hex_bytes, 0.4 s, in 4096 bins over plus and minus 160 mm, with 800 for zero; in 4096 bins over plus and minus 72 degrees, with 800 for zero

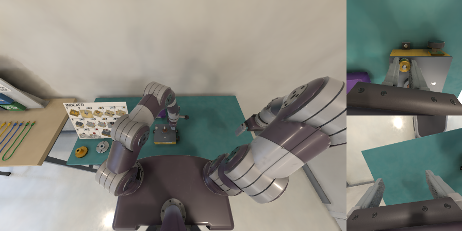R 391 565 254, 0 100 0, -100 0 0, 94. L 4 790 410, 0 100 0, -17 0 -99, 25. Base. Head 0 57. Camera 870, 0 84 54, 100 0 0

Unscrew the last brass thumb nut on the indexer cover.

8008008008008008000007FC8027FE808803373FFF800800800800800
